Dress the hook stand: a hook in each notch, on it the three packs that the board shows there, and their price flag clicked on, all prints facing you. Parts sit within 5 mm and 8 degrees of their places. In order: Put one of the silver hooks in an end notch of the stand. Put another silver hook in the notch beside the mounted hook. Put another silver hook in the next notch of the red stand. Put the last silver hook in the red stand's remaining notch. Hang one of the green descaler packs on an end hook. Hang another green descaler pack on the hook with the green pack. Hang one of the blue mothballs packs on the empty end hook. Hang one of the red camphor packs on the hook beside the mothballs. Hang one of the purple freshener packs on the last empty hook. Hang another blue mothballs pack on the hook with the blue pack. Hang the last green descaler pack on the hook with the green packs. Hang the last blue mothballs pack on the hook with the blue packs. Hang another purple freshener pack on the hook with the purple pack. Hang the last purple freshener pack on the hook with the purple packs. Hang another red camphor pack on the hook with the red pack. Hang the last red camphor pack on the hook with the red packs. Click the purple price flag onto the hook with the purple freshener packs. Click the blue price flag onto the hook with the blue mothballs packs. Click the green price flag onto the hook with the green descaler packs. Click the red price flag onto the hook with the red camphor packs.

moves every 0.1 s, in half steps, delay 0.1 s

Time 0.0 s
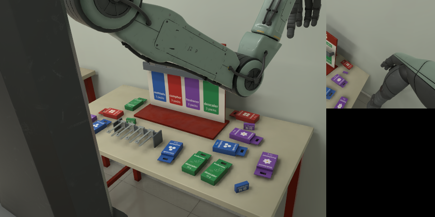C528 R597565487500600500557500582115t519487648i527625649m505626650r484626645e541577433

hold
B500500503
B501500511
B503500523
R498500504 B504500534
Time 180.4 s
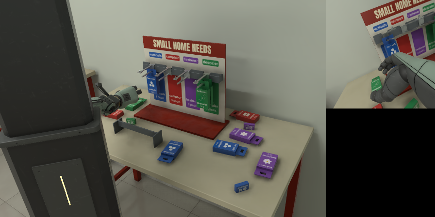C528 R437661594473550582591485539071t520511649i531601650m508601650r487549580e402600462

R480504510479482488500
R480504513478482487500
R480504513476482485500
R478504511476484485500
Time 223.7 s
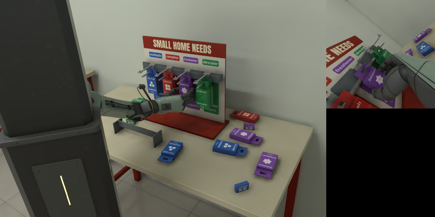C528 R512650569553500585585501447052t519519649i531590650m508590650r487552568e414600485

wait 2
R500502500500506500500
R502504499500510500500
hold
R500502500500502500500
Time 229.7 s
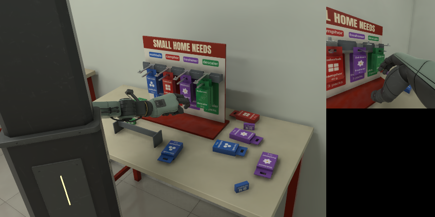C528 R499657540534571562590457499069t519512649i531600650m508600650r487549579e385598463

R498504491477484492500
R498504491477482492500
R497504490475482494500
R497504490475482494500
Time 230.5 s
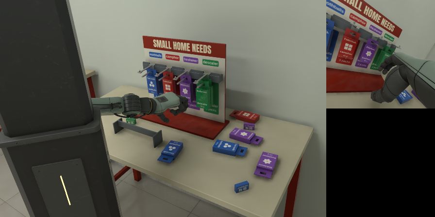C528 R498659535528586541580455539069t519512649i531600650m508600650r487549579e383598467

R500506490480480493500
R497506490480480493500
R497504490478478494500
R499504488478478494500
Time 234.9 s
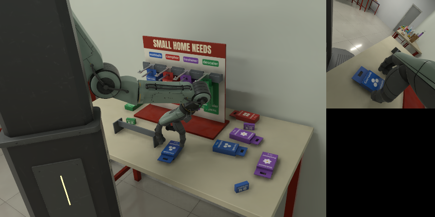C528 R493678510500600500410500545069t519512649i531600650m508600650r487549579e443594483

hold
hold
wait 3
R500506500
R498510501
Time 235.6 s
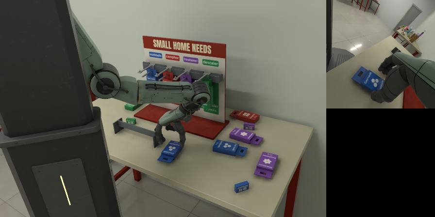C528 R493678510500600500411500545069t519512649i531600650m508600650r487549579e443594483

R498512501
R498512501
R498510501
R498510501
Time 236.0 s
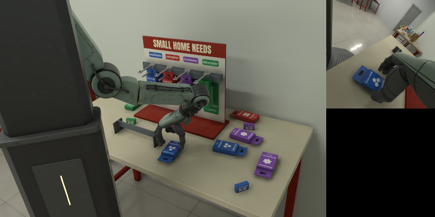C528 R492681510500600500411500545069t519512649i531600650m508600650r487549579e444594484

R500510500
R500510500
R500510500
R500510500
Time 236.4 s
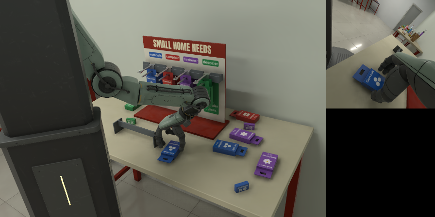C528 R492683510500600500411500545069t519512649i531600650m508600650r487549579e445593484

R500510500
R500510500
R497510500
R497512500
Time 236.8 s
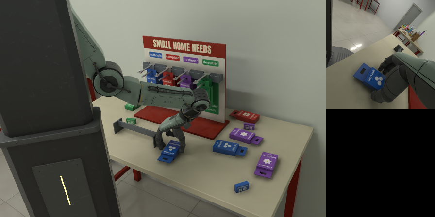C528 R492686510500600500411500545069t519512649i531600650m508600650r487549579e446593484

R497508500
hold
hold
R500500500t500501500m500499500
Rt500504500i500496500m500495500
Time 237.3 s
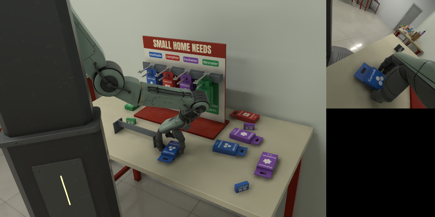C528 R492687510500600500411500545069t519512649i531600650m508600650r487549579e446593484

Rt500505500i500495500
Rt500505500i500495500m500494500
Rt500504500i500495500m500494500
Rt500504500i500495500m500494500
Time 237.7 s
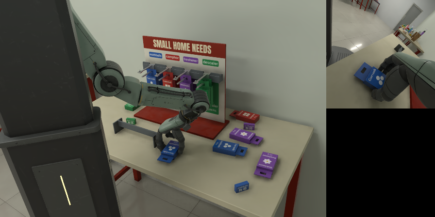C528 R492687510500600500411500545058t519517649i531595650m508593650r487549579e446593484

Rt500499500i500495500m500499500
Ri500495500
Rt500505500i500499500m500497499
Rt501513498i500497499m500494498r500500497
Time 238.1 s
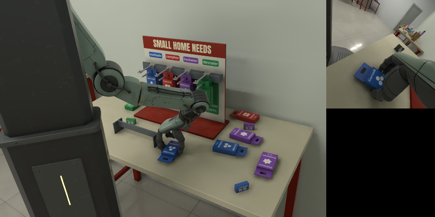C528 R492687510500600500411500545056t519515649i531590650m508591650r487549579e446593484

Rt501519498i499495499m500492498
Rt501516498i499493499r500500496
Rt501516498i499492499m500490498r500500497
Rr500500497
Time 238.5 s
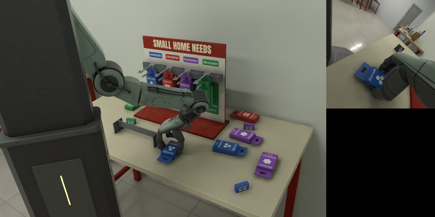C528 R492687510500600500411500545053t520519649i531591650m508591650r487549575e446593484

Rr500500497
Rr500501497
Rr500501497
hold
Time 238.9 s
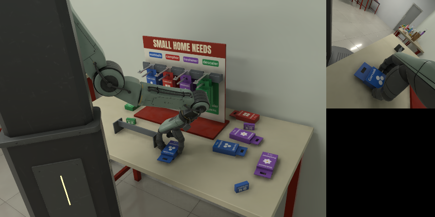C528 R492687510500600500411500545052t520519649i531590650m508590650r487550571e446593484

Rr500501497
hold
hold
R500492500t500516498r499501499
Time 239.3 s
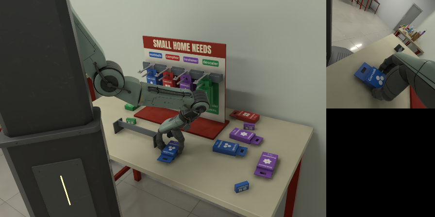C528 R492687510500600500411500545052t520519649i531590650m508590650r487551568e446593484

R501478502
R501462504499500498500
R498446507499498496500
R495444506497496492500
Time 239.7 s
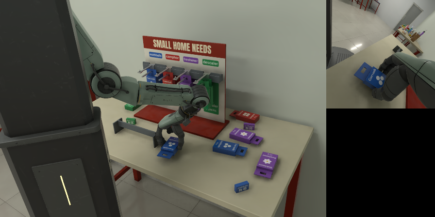C528 R492681511501600499410501544052t520519649i531590650m508590650r486551568e444594484

R496452505495494486500
R495466506494490482500
R491478512492486479500
R489484516489484476500
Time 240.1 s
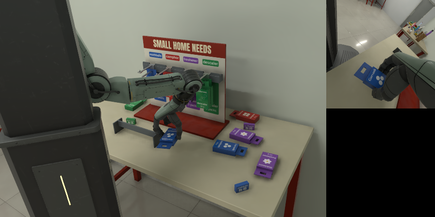C528 R492671512513599496409514538052t520519649i531590650m509590650r486551568e434597483

R489484516489484476500
R490484513489482478500
R491484514489482478500
R492486519489482478500
